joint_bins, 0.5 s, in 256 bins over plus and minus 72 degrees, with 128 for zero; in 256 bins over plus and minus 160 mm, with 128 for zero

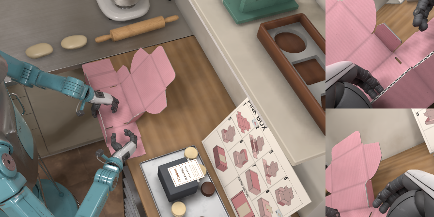R joints 30 48 -59 105 41 -5 85, 461 -74 966, 5 95 -32, 100 -6 -1, 31, tips 15 23 125, 21 69 125, 4 70 125. L joints 28 14 -47 114 0 -95 48, 440 68 927, 0 -1 -100, -100 0 0, 61, tips 15 -7 124, 20 -83 125, 4 -83 125. Torso joints 380. Base. Camera 242 -851 2353, 25 50 -83, 93 -37 6

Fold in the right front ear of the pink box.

115 140 132 138 125 137 124 36 128 134 128 128 121 128 128 122 128 128 128 128 128 128 128 128 155 128 128 128 128 128 128 128 128 128 128 128 128 128
